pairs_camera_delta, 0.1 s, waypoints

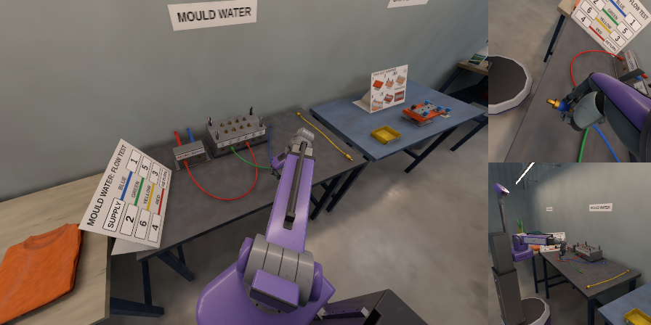R 178 66 898, 16 68 72, -97 23 1, 11, tips 14 34 122, 24 60 122, 6 60 122, -7 29 65, -17 30 61. Base. Camera 808, 0 -67 -75

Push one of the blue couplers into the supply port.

position x=-12 y=-14 z=+12 rotation rx=+2.7 ry=+7.6 rz=+5.2 grip=-11 thumb thumb_x=+5 thumb_y=+27 thumb_z=-12 index index_x=-3 index_y=-14 index_z=-5 middle middle_x=-1 middle_y=-13 middle_z=-6 ring ring_x=-1 ring_y=+0 ring_z=-3 little little_x=+2 little_y=+1 little_z=+2 | base forward=+0 left=-1 turn_left=+0.0
